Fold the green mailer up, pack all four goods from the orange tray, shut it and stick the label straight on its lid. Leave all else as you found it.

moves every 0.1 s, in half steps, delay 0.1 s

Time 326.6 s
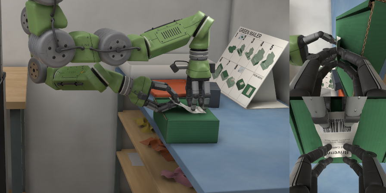C516 R550614622505600500486500599025t518480646i518521647m482520647r482479647e480564586 L531611620594531513470595496000t519503646i518494646m482495646r482505645e420600668

R496520499
R495520497
hold
hold
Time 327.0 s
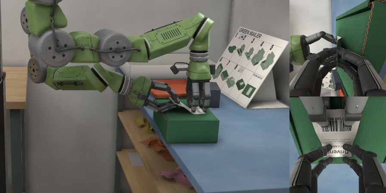C516 R550615622505600501486500599023t518480646i518520646m482520647r482480647e480564586 L530611620594531513470595497000t519504646i518494646m482495646r482504645e420600668

Ri500501502
hold
Rt501499501i500502502 L503500501
hold
hold
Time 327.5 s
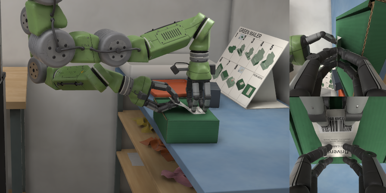C516 R550615622505600501486500599023t518480646i518519646m482520647r482480647e480564586 L531611620594530513470595497000t519504646i518494646m482495646r482504645e420600668

Rt501498501
R493518498t501498502i500503502
Lt500491496i500523486m500523486r500480489
Lt500499500i500492499m500492499r500499500
hold
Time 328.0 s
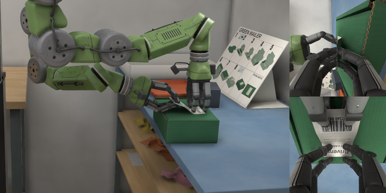C516 R550615622505600501486500599023t518481647i518520646m482520647r482480647e480564586 L531611620594530513470595497000t519504646i518494646m482495646r482505646e420600668

Ri500504502 Lt500499500i500492499m500492499r500499500
Rt500497501 Li500491500m500490500
Lt500501500i500488502m500487502r500501500
Rt500496501 Li500491502m500491502
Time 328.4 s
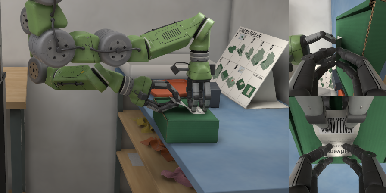C516 R550615622505600500486500599023t519481647i518520647m482520647r482480647e480564586 L531611620594531513470595496003t519503646i518484645m482484645r482504645e420600668

hold
Ri500505502
Li500500501m500501501
hold
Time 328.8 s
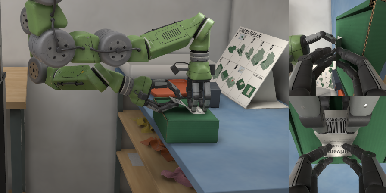C516 R550615622505600501486500599023t519480647i518519646m482520647r482480647e480564586 L531611620594531513469595496010t519503645i518477647m482477647r482504645e420600668

Rt500496501i500506502
hold
hold
Ri500507502 L497494499
L493490498
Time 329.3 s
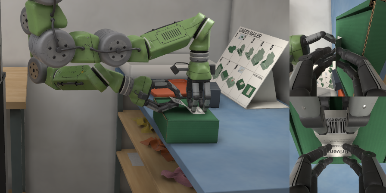C516 R550615622505600501486500599023t519480646i518519646m482520647r482480647e480564586 L531611620594531513469595496010t519503645i518477648m482478648r482504645e420600668

L485492498
Ri500508502 L478494496
L472494496t500497498r500496498
Rt500496502 L469496495
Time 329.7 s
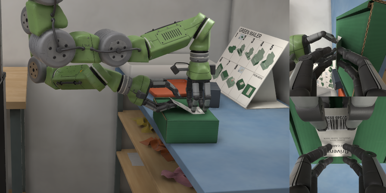C516 R550615622505600501486500599024t519480646i518520646m482520647r482480646e480564586 L528611620594531513469595496015t519508648i518477648m482478648r482509647e419600669

Rt499496502i500507503 L469498495t500494497
Rt499497502i500505503 L471498494
Rt499498501 L471498494
L469498495
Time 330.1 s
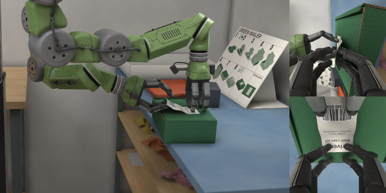C516 R550615622504600501486500599028t519479647i518523647m482520647r482480647e480564586 L524611619594531513470595496014t518508647i518477648m482478648r482509648e418600672

Ri500504502 L469498495
Ri500503502 L467498496
Rt499500500 L459492496
Ri500502502 L449488499
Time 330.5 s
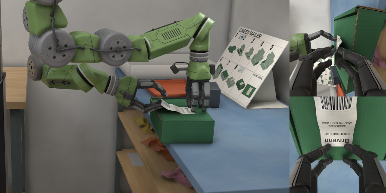C516 R550615622504600501486500599028t519478647i518522647m482520647r482480647e480564586 L518611618594530513470595496012t518505646i518477648m482478648r482508647e417599675

L448486502
L455488504
R500500500500500500500t500501500 L514502498i500500499m500499499
hold
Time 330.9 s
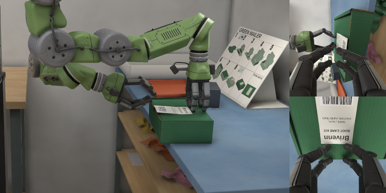C516 R550615622504600501486499599027t518478647i518521647m482520647r482480647e480564586 L508609619594530513470595496009t518503645i518477648m482478648r482503645e417598679

R502502499i500503502
hold
Ri500500501
R497506499 L490498501
